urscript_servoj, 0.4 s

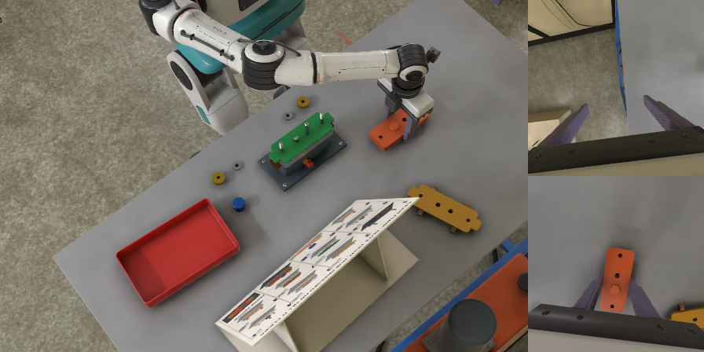R joints 103 -4 -107 54 -69 84 -32, 537 37 937, 0 0 -100, 100 -5 0, 56. L joints -35 134 26 72 129 -86 4, 494 453 1059, 0 0 -100, 0 -100 0, 128. Torso joints 329. Base. Camera 1082 -727 2562, -36 24 -90, 65 76 -6
servoj([1.8034, -0.0780, -1.8590, 0.9372, -1.2027, 1.4701, -0.5593]) # right
rq_move(144) # right
servoj([-0.6115, 2.3439, 0.4502, 1.2528, 2.2479, -1.4998, 0.0662]) # left
rq_move(0) # left
set_torso([0.329])
set_base([0.000, 0.000, 0.0000])

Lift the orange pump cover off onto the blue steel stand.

servoj([1.7957, -0.0736, -1.8625, 0.9441, -1.2078, 1.4611, -0.5573]) # right
rq_move(164) # right
servoj([-0.6109, 2.3438, 0.4499, 1.2538, 2.2476, -1.4996, 0.0666]) # left
set_base([0.000, 0.000, -0.0002])
